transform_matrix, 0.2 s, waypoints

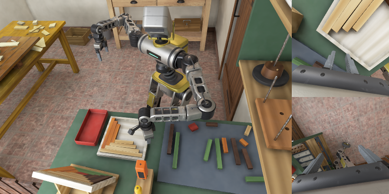R 198 -452 175, 0 0 -100, -87 -50 0, 110. L 449 261 69, 1 0 -100, -48 -88 0, 32. Base. Camera 828 750 1049, -44 -53 -72, -71 70 -8
right matrix: 0.499 -0.867 -0.002 0.198 -0.867 -0.499 0.000 -0.452 -0.002 0.002 -1.000 0.175; gripper: 0.110
left matrix: 0.876 -0.482 0.007 0.449 -0.482 -0.876 -0.001 0.261 0.006 -0.003 -1.000 0.069; gripper: 0.032
base: 0.000 0.000 0.000

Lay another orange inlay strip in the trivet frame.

right matrix: 0.499 -0.867 -0.002 0.198 -0.867 -0.499 0.000 -0.453 -0.001 0.002 -1.000 0.175
left matrix: 0.938 -0.347 -0.002 0.417 -0.347 -0.938 -0.001 0.298 -0.002 0.002 -1.000 0.069
